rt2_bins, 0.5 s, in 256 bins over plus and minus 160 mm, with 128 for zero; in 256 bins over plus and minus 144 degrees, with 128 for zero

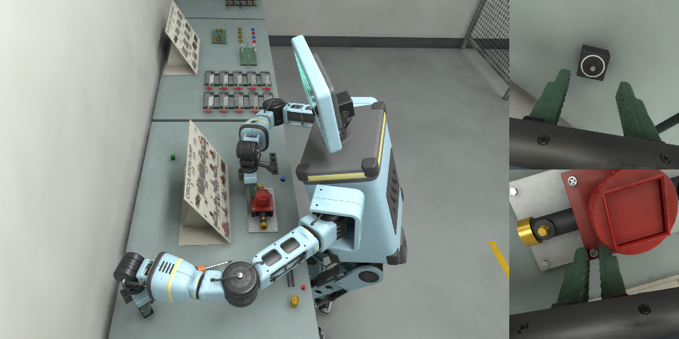R 366 11 69, -16 7 -99, -31 94 11, 12. L 550 573 64, -1 0 -100, -82 57 1, 50. Base. Camera 88 1047 1260, 18 -69 -70, -95 -30 4

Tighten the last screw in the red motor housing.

0 128 129 124 127 126 128 255 128 128 128 128 128 128 140 128 128 128
